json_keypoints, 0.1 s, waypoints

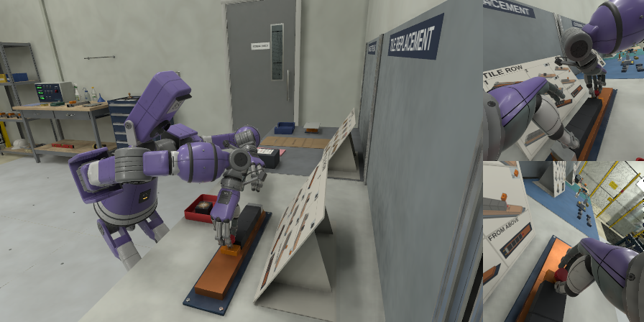R 598 -56 78, 0 0 -100, 27 -96 0, 26, tips 15 26 124, 23 68 125, 7 67 125, -10 43 56. L 514 136 138, 20 -50 -85, -88 29 -38, 86, tips 15 4 124, 24 -97 126, 7 -97 125, -10 -40 66. Base. Camera 1081 -535 561, -62 70 -35, 76 65 -5
{"right": {"points": [597.9, -56.6, 198.5, 591.7, -34.0, 78.5, 604.3, -78.6, 78.4], "thumb": [15.0, 26.1, 124.0], "index": [23.4, 67.7, 125.3], "middle": [6.6, 67.2, 125.3], "ring": [-9.8, 42.7, 55.6]}, "left": {"points": [490.4, 195.6, 239.2, 467.3, 151.5, 117.8, 560.7, 120.6, 157.7], "thumb": [14.6, 3.9, 124.5], "index": [23.7, -97.1, 125.8], "middle": [6.7, -97.4, 125.4], "ring": [-9.8, -40.4, 65.7]}, "base": [0.0, 0.0, 0.000]}

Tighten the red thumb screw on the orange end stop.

{"right": {"points": [598.0, -56.6, 199.2, 582.0, -36.1, 79.2, 613.9, -76.3, 79.1], "thumb": [15.0, 23.1, 124.0], "index": [23.4, 70.7, 125.3], "middle": [6.6, 70.2, 125.2], "ring": [-9.8, 42.7, 55.5]}, "left": {"points": [490.7, 194.8, 238.7, 467.6, 150.7, 117.3, 561.0, 119.8, 157.2], "thumb": [14.7, 3.8, 124.5], "index": [23.7, -97.0, 125.9], "middle": [6.7, -97.6, 125.4], "ring": [-9.8, -40.7, 64.2]}, "base": [0.4, -0.4, 0.000]}
